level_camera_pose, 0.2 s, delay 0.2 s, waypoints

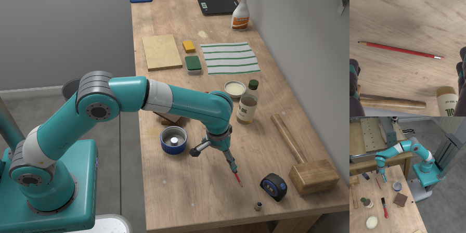R 136 725 504, 17 98 12, -57 0 82, 106, tips 0 -64 122, 10 63 123, -10 63 123. Camera 813, 0 74 67, 100 0 0
R534681376517598512443500582106t500500500i500500500m500500500

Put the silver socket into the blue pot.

R547684354526596513454500589105t500499500
